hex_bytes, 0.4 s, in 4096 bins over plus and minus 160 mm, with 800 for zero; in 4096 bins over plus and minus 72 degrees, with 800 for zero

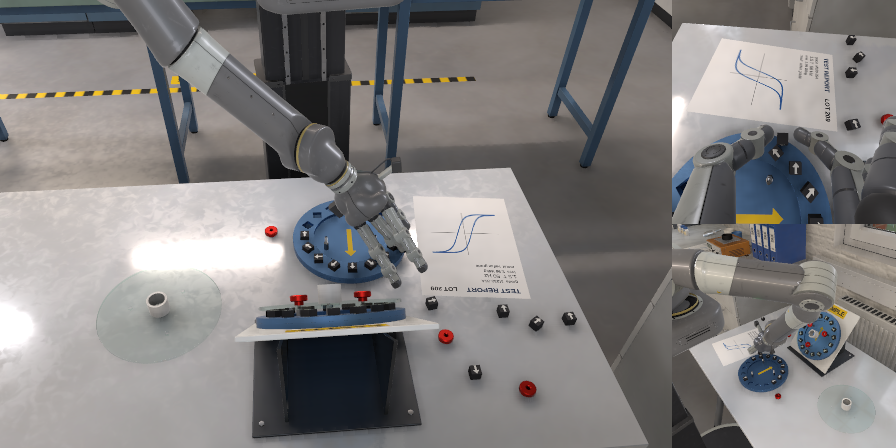R 139 793 818, 67 74 0, 4 -4 -100, 26, tips 0 -26 176, 30 125 157, 0 23 178, -30 123 159. Base. Camera 1600, 0 69 73, 100 -1 0

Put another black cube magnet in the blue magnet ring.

7E180481D800800800D37800800800800800800800800800800800800800800800
